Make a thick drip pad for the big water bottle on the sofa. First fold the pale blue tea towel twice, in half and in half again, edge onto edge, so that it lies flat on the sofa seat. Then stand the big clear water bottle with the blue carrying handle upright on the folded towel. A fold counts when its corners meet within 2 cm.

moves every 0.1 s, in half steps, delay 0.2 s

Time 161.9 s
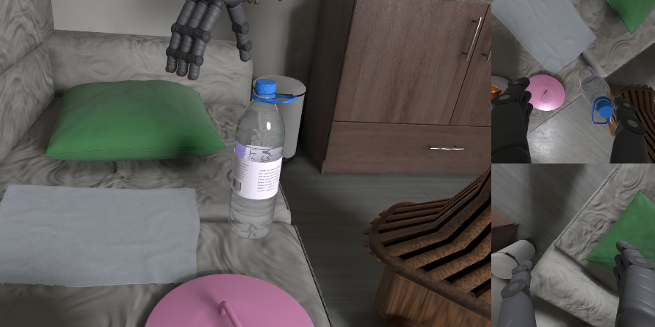C527 R519529569500600500438500422126t500425645i523574647m500574647r477574647e599450545 L493539417500600500562500579126t500576645i523426647m500426647r477426647e559455369

hold
L500500500504506498500
L501500497509514496500
R500498500 L503500492520524490500
L503498488531534485500
L507496483541538484500
L510494480548538485500
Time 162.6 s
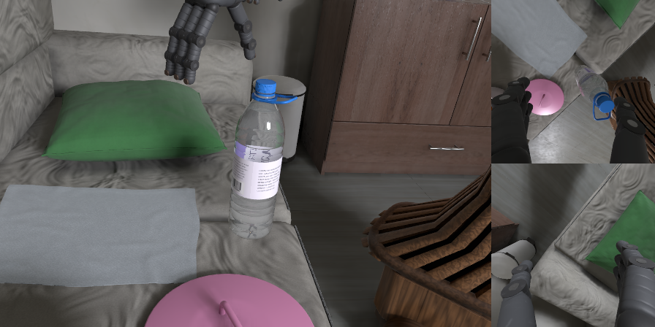C527 R519530569500600500438500422126t500425645i523574647m500574647r477574647e598450545 L494539416506599510572488568126t500576645i523426647m500426647r477426647e558452368

L514488478554534492500
L519482480558530496500
L523478478559526502500
L523474478563522510500
L525472474563518520500
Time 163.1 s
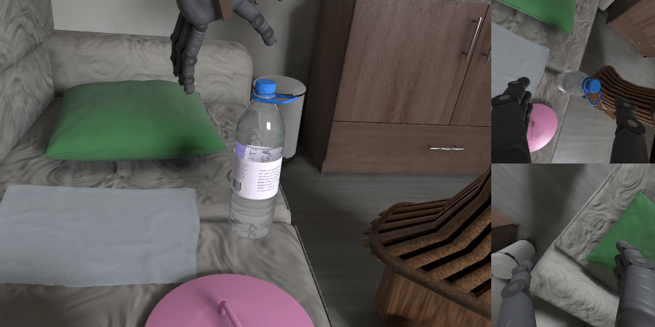C527 R519530569500600500438500421126t500425645i523574647m500574647r477574647e599450545 L498536412524583550586458528126t500576645i523426647m500426647r477426647e557446365

L531472472561516530500
L537472471558514536500
L541474471553512541500
L542480473546510540500
L535486481533508531500
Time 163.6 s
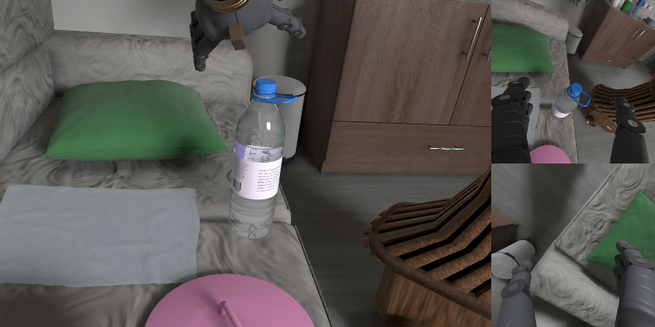C527 R519529569500600500438500421126t500425645i523574647m500574647r477574647e598450545 L506528405518550585597477493126t500576645i523426647m500426647r477426647e561445362

L523492489519506520500
L512496497509502509500
hold
hold
hold
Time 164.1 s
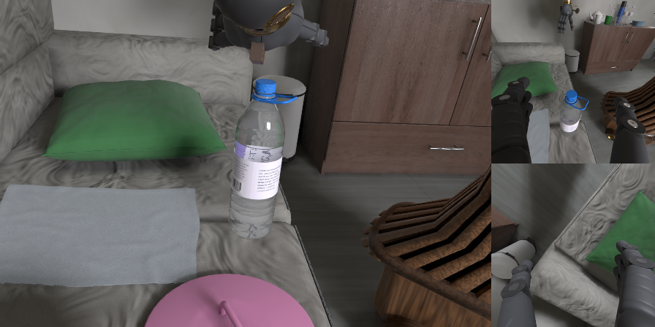C527 R519529569500600500438500421126t500425645i523574647m500574647r477574647e598450545 L512525401513534593599500486126t500576645i523426647m500426647r477426647e566447360

L500500500
hold
R500504500e500506500 L500504500
R500512500e500514500 L500512500e500512500
R500522500e502526499 L500522500e500522500
R500532500e502536499 L500534500e500532500
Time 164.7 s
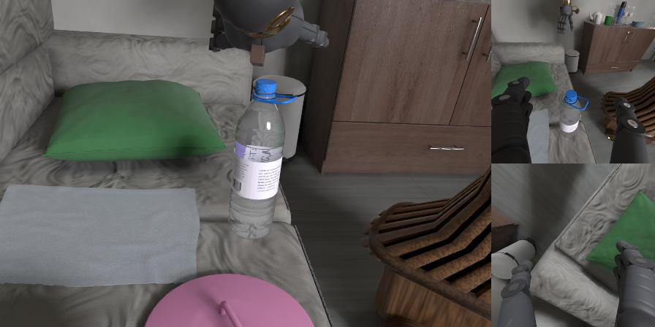C527 R519530569500600500438500421126t500425645i523574647m500574647r477574647e598451545 L512526401513534593599500486126t500576645i523426647m500426647r477426647e566448360

R500544500e500540500 L500544500e501544502
R500550500e497536504 L500550500e501554506
R500550500e496530506 L500550500e501556506
R500546500e497534504 L500546500e502546504
R500544500e499540503 L500544500e501544502
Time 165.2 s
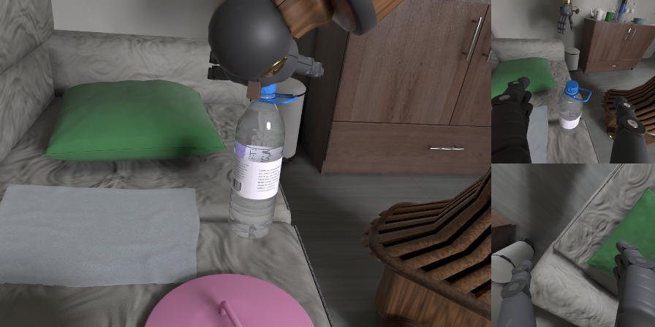C527 R519542569500600500438500421126t500425645i523574647m500574647r477574647e598459545 L512537401513534593599500486126t500576645i523426647m500426647r477426647e566459361

R501542502e500544500 L500542500e500542500
R501542502e500544500 L502542499e500542500
R500542500e500542500 L502542499e500542500
R500542500e500542500 L500542500e500542500
R500540500e502546499 L501540502e500540500
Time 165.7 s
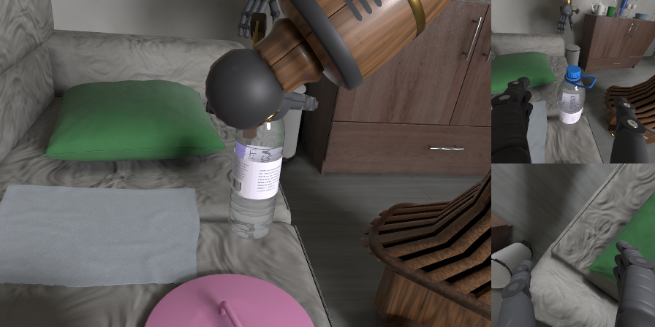C527 R519554569500600500438500421126t500425645i523574647m500574647r477574647e598470546 L512549401513534593599500486126t500576645i523426647m500426647r477426647e566472361

R502540499e502544499 L501540502e500540500
R502540499e500538500 L500540500e500540500
R500538500e500538500 L500538500e500540500
R500538500e500540500 L500540500e500540500
R500540500e500540500 L500538500e500538500
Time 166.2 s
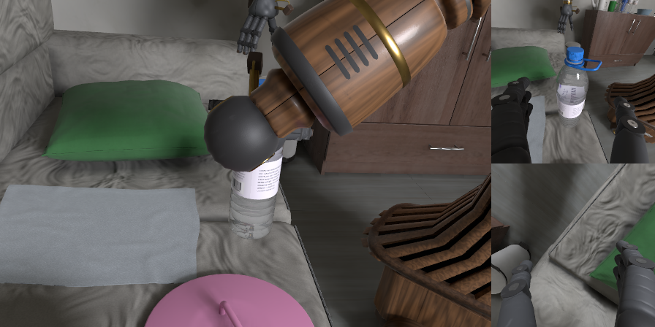C527 R519566569500600500438500421126t500425645i523574647m500574647r477574647e598482546 L512561401513534593599500486126t500576645i523426647m500426647r477426647e567483361

R500540500e500542500 L500538500e499538498
R500538500e501546497 L500538500e499538498
R500534500e503550496 L502536499e500534496
R500526500e505552493 L502526499e498522492
R502516499e504534494 L500516500e497512495
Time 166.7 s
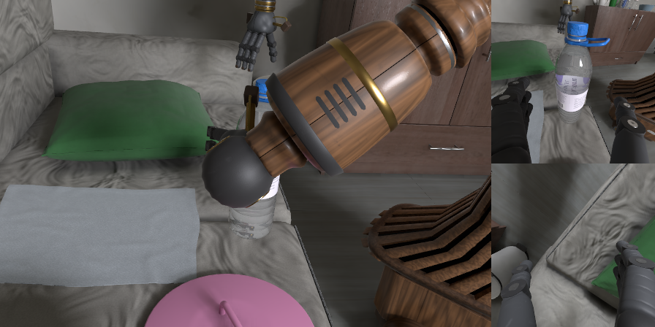C527 R519576569500600500438500422126t500425645i523574647m500574647r477574647e598493545 L512572401513534593599500486126t500576645i523426647m500426647r477426647e566494361

hold
R500500500 L502500499
hold
R500500500
hold
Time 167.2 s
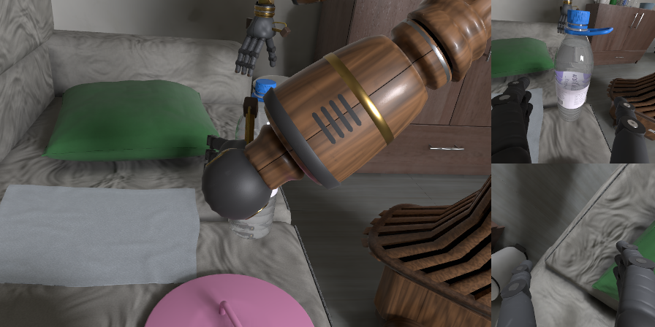C527 R519579569500600500438500421126t500425645i523574647m500574647r477574647e599500545 L512575401513534593599500486126t500576645i523426647m500426647r477426647e566497360

L499500503t500494500i500506500m500506500r500506500
L502502513t500490501i500507501m500507501r500507501
L504504527t500491503i500504501m500504501r500504501
L505510542t500498499i500503499m500503499r500503499
L505514556t500499499i500503499m500503499r500503499
L507518564i500503499m500503499r500503499
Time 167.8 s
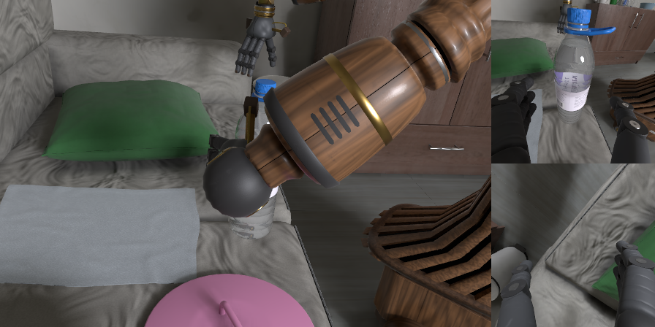C527 R519579569500600500438500421126t500425645i523574647m500574647r477574647e599500545 L512575404513534593599500486118t500568646i523432647m500432647r477432647e567497360

L509520560t500498499i500503500m500503500r500503500
L508518552t500498500
L506514539t500487502i500508501m500508501r500508501
L504510527t500499500i500501500m500501500r500501500
L503504514t500502499
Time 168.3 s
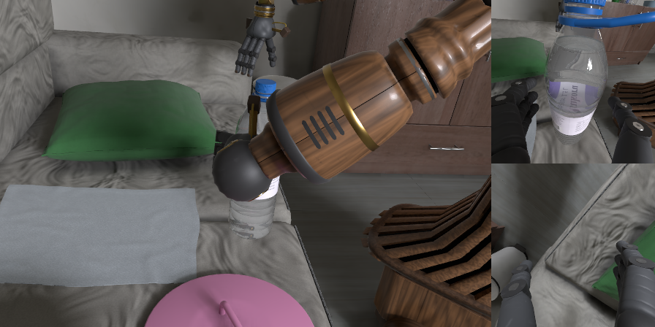C527 R519579569500600500438500421126t500425645i523574647m500574647r477574647e599500545 L514580419513534593599500486111t500566645i523437647m500437647r477437647e569503362

Lt500504498
Lt500502499
L500500500i500499500m500499500r500499500
hold
Lt500494500i500504500m500505500r500505500
Lm500504500r500504500
Li500504500m500504500r500504500
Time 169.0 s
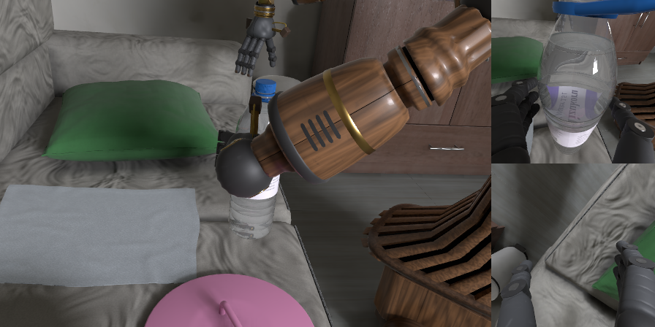C527 R519579569500600500438500421126t500425645i523574647m500574647r477574647e599500545 L514582423513534593599500486109t500564645i523438647m500438647r477438647e570504362

Li500505500m500505500r500505500
Li500505500
Lt500498500i500505500m500505500r500505500
Lt500497500i500505500m500505500r500505500
Lt500497500i500505500m500505500r500505500
